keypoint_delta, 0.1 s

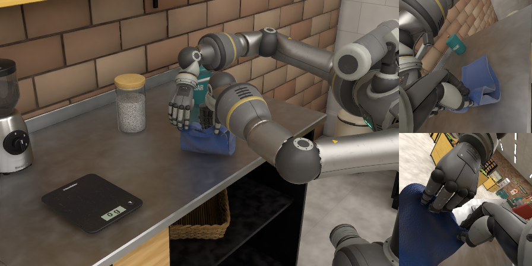R -40 584 1214, -7 99 -9, -15 -10 -98, 1, tips 14 27 105, 18 41 105, 3 40 106, -11 39 103, -24 40 92. L 49 586 1202, -2 100 5, 20 6 -98, 1, tips 12 -29 106, 18 -42 105, 3 -43 105, -11 -40 103, -23 -40 92. Camera 1093, 0 45 89, 100 -1 0

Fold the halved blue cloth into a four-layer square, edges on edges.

R506478541501500493502500502t504536482i497478488m502489494r500500500l500500500 L507477539502500503504500495t506462478i497521489m501510495r501501499l500499500
